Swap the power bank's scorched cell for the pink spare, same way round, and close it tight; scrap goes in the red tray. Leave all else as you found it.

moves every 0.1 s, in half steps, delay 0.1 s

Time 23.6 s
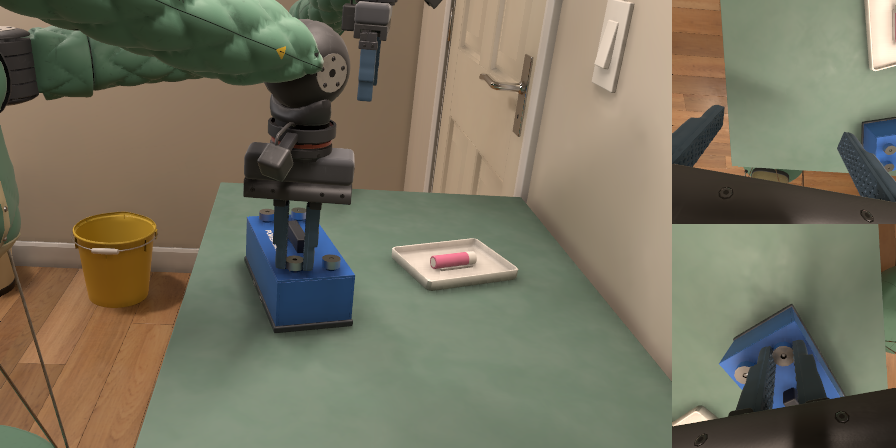C522 R492583432498600502401498490018e395490359 L513552521496600502489501401110e474551627

R499496503500390500500
R501496502502396499500
R501496502502398499500
R501496502500396500500
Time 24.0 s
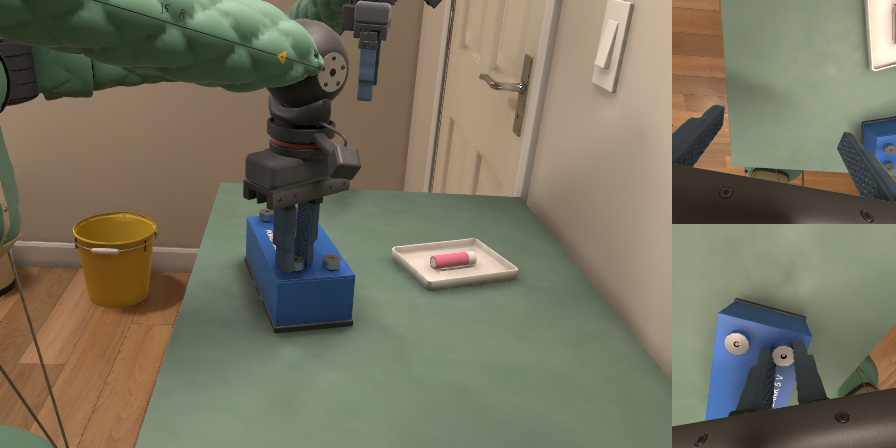C522 R491583430497600500438498422018e396497354 L513552521496600502489501401110e474551627

R501496502500394500500
R499496503500390500500
R499496503502388499500
R499494503502390499500e518534491
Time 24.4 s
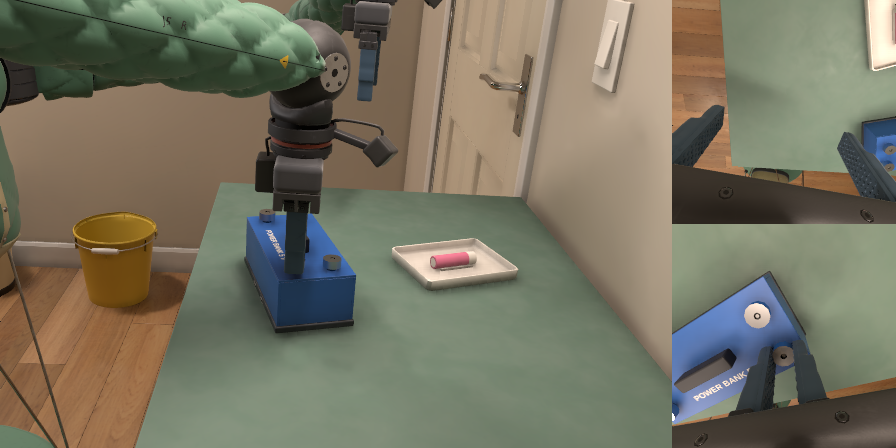C522 R492583428497600498512498401018e397503351 L513552521496600502489501401110e474551627

R499494503502390499500e518534491
R500494504502392499500e519532493
R498494505500392500500e518530495
R498494505500392500500e516530496
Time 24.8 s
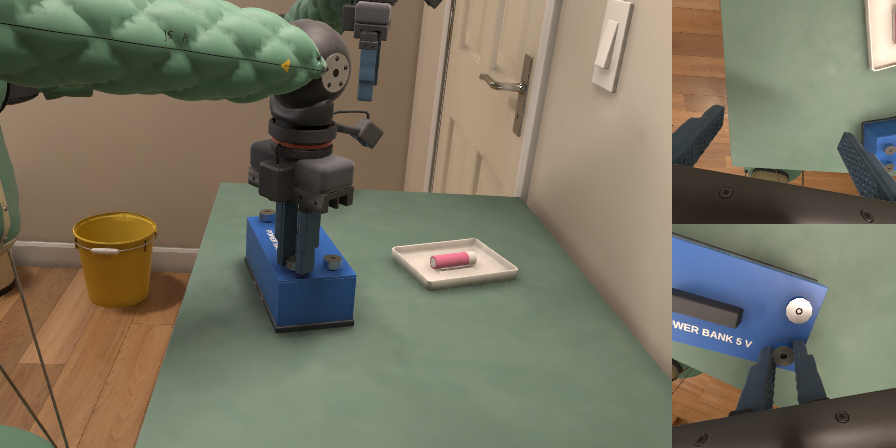C522 R494583427499600497581499441018e398509348 L513552521496600502489501401110e474551627

R498494505502392499500e516528496
R498494505502392499500e516526496
R498494505502390499500e516526496
R498494505502392499500e517528498
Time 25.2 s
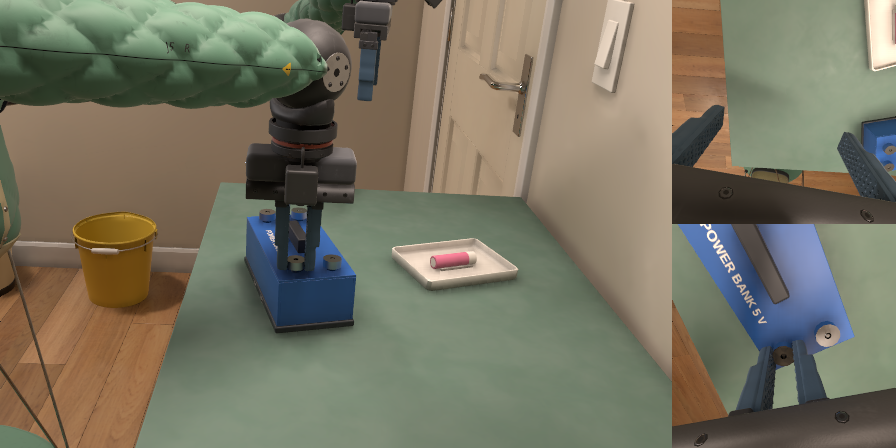C522 R495583428502600497598499518018e399514346 L513552521496600502489501401110e474550628

R498494505500390500500e517526498
R496494506500390500500e515526499
R496494506500390500500e515524499
R497494504501394502500e516522501
